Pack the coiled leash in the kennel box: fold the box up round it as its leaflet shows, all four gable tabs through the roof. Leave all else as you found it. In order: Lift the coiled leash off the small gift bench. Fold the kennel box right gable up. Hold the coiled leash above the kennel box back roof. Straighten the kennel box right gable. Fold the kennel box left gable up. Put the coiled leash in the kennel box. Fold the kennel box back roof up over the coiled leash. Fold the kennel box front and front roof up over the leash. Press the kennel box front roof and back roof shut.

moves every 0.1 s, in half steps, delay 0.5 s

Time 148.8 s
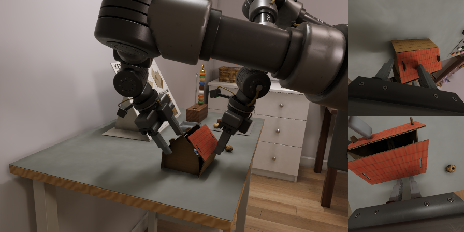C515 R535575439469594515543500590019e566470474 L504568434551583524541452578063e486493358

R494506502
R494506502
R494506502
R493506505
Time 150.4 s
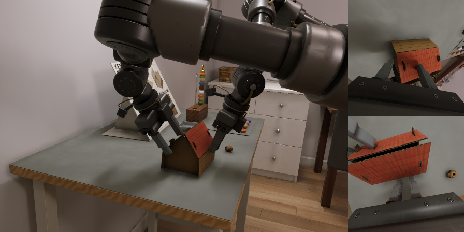C515 R532575441468594515544500590019e566470475 L504568434551583524541452578063e486493358

R497506503
hold
R496506501
R496506501
hold
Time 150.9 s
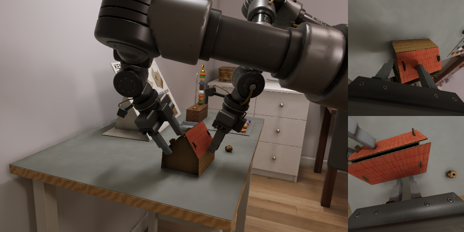C515 R532575441468594515544500590019e566470475 L505568434551583524541452578063e486493358

R496506501
R495506504
hold
hold
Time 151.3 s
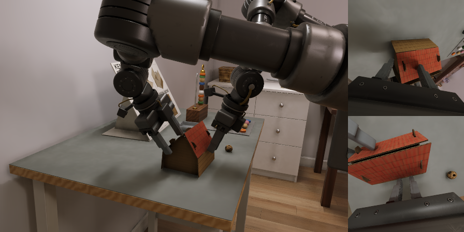C515 R531575441468594515544500590019e566470475 L505568434551583523541452578063e486493358

hold
hold
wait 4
R493504503
hold
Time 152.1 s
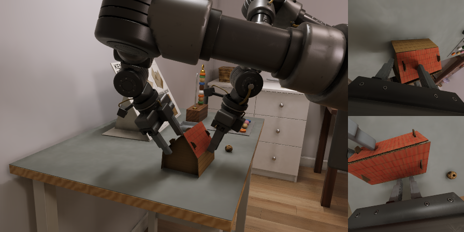C515 R531575441469594515543500590019e566470476 L505568434551583524541452578063e486493358

hold
R491506504
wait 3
R493504503
R494506502
hold
R496506501
hold
R498504501
hold
hold
L502504499
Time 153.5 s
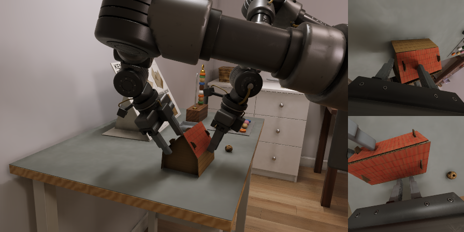C515 R531575441469594515543500590019e566470476 L504568434551583524541452578063e486493358

L502496499
L503486501
L503478501
L502472499499502503500
L503472497
L507472495501500502500
L512474493501500502500
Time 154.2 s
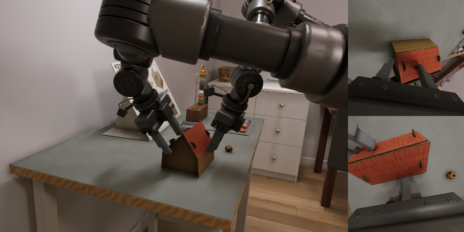C515 R531575441469594515543500590019e566470476 L504568434551583523541453578063e486492358

L518478491501500504500
L522486491501500504500
L524492490501500504500
L527494487501500504500e502492478
